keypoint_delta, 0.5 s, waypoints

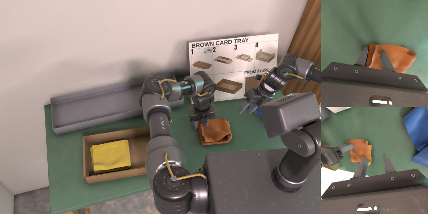R 353 1108 827, -43 90 -8, 87 43 24, 43. L 162 1190 807, 5 100 1, 99 -5 14, 36. Base. Camera 1203, -2 79 61, 100 2 0

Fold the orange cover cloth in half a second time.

R500500500 L503502502492501497511500500 B500500500
